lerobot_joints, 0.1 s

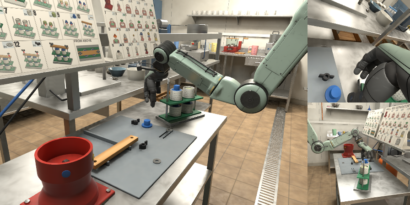R joints 16 18 98 -27 -90 42, 615 -240 128, 0 1 -100, 42 -91 -1, 46, tips 19 24 149, 31 88 151, 8 89 150, -13 48 79. Torso joints 680. Base. Camera 424 715 442, 17 -93 -31, -98 -19 4
{"j1.pos": 16.4, "j2.pos": 18.4, "j3.pos": 98.0, "j4.pos": -26.7, "j5.pos": -90.4, "j6.pos": 42.5, "grip.pos": 40, "thumb_x.pos": 19.3, "thumb_y.pos": 23.5, "thumb_z.pos": 148.9, "index_x.pos": 30.5, "index_y.pos": 88.0, "index_z.pos": 150.7, "middle_x.pos": 7.9, "middle_y.pos": 88.6, "middle_z.pos": 150.2, "ring_x.pos": -13.4, "ring_y.pos": 48.2, "ring_z.pos": 79.3, "t1.pos": 680.0, "forward.pos": 0.0, "left.pos": 0.0, "turn_left.pos": 0.0}

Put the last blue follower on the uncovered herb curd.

{"j1.pos": 13.8, "j2.pos": 18.0, "j3.pos": 91.3, "j4.pos": -29.8, "j5.pos": -86.6, "j6.pos": 51.2, "grip.pos": 40, "thumb_x.pos": 19.4, "thumb_y.pos": 23.6, "thumb_z.pos": 148.9, "index_x.pos": 30.5, "index_y.pos": 88.1, "index_z.pos": 150.7, "middle_x.pos": 7.9, "middle_y.pos": 88.6, "middle_z.pos": 150.2, "ring_x.pos": -13.5, "ring_y.pos": 48.2, "ring_z.pos": 79.4, "t1.pos": 680.0, "forward.pos": 0.0, "left.pos": 0.0, "turn_left.pos": 0.0}
